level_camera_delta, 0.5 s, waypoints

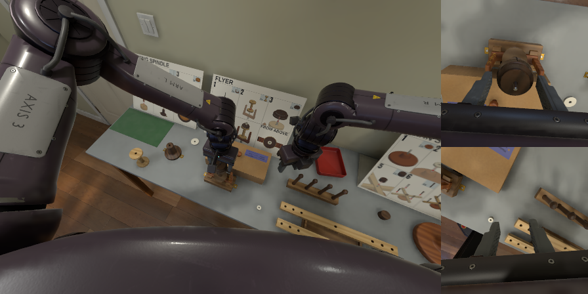R 232 536 258, 0 100 0, 98 0 20, 44. L -1 592 296, -1 100 0, -93 -1 37, 66. Base. Head 3 57. Camera 752, 0 84 54, 100 0 0

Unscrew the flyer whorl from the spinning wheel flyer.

R500500500 L499500501499634500500 B500500500
